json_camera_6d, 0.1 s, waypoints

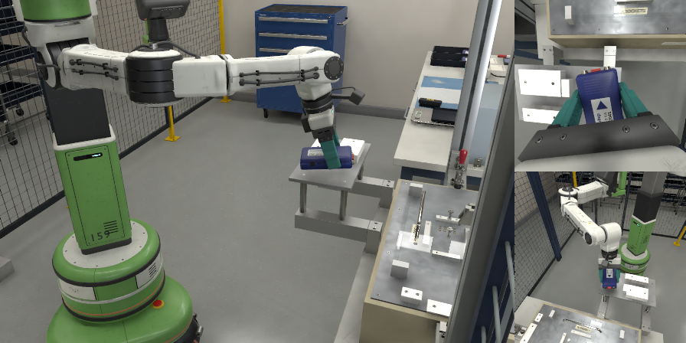R 179 -37 1060, 33 84 43, -17 50 -85, 66. Camera 515, -2 -89 -46
{"arm": {"position": [0.179, -0.037, 1.060], "rotation": [0.927, -0.210, -0.310, -0.171, 0.499, -0.850], "gripper": 0.066}}

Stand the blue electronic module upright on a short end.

{"arm": {"position": [0.187, -0.072, 1.049], "rotation": [0.703, -0.655, -0.277, 0.249, 0.591, -0.767], "gripper": 0.056}}
